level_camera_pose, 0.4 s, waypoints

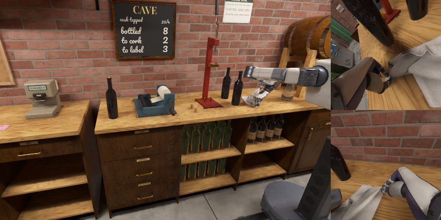R 915 462 1649, -65 76 2, -13 -14 98, 0, tips 15 42 126, 16 54 126, 7 45 62, -10 43 56, -22 42 51. L 806 565 1458, 5 100 1, 99 -5 16, 2, tips 15 -34 124, 16 -59 125, 6 -43 74, -10 -41 65, -21 -39 59. Base. Camera 1480, 0 39 92, 100 -1 0
R729616662435576502487486598000t500500500i500500500m500500500r500500500l500500500 L702641615505600501599495516002t500500500i500500500m500500500r500500500l500500500 B500500500

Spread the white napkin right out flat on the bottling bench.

Rt502516495i503483494m500500501 L702642615505600501599495516000t500497500i500503499m500500495r500500496l501499496
